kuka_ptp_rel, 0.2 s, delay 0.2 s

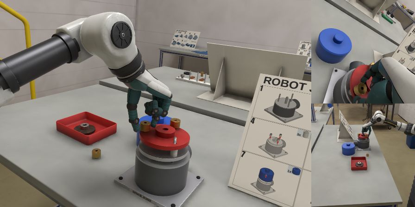R joints 24 62 88 53 -74 13, 495 -586 153, 0 0 -100, 97 -26 0, 18, tips 14 24 124, 15 70 126, 6 44 70, -10 41 62, -22 40 55. Torso joints 337. Base. Camera 80 -902 387, 77 54 -33, 60 -80 8

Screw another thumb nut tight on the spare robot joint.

PTP_REL {A1 3.05, A2 0.73, A3 -4.76, A4 10.14, A5 -0.03, A6 -17.48}
GRIP(17.9)
SET_middle({middle_x 0.3, middle_y -0.2, middle_z 1.4})
SET_little({little_x -0.2, little_y -0.2, little_z 1.0})
